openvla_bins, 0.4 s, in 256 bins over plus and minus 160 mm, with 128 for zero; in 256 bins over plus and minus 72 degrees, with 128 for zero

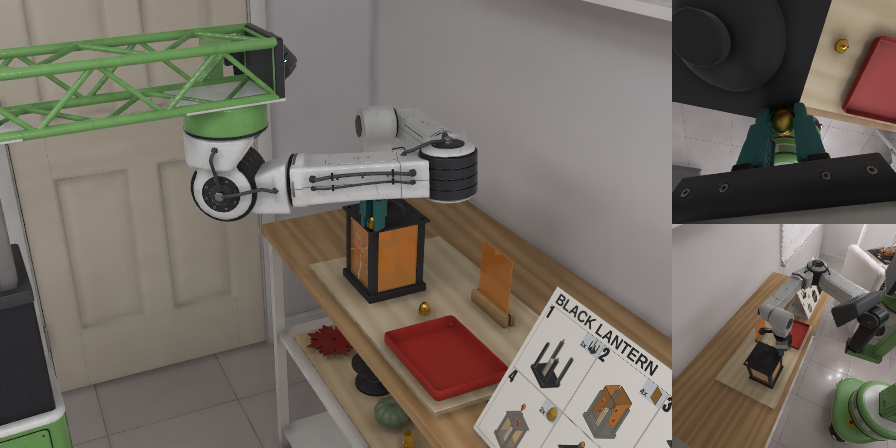R 81 -4 1680, 1 90 44, 74 29 -61, 24. Base. Camera 949, -1 -90 -44

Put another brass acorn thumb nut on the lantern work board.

128 128 128 128 56 92 1 128 128 128
